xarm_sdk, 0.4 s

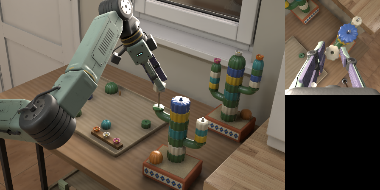R 623 -339 305, 34 -36 -87, -72 -70 1, 34. Base. Camera -208 -955 860, 67 54 -50, 64 -77 3
arm.set_servo_cartesian([623.4, -338.9, 305.3, 179.4, -30.0, -45.6])
arm.set_gripper_position(240)
base.move(0.0, 0.0, 0.0)

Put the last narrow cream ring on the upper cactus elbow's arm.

arm.set_servo_cartesian([622.8, -338.9, 252.0, 179.4, -30.1, -45.5])
arm.set_gripper_position(195)
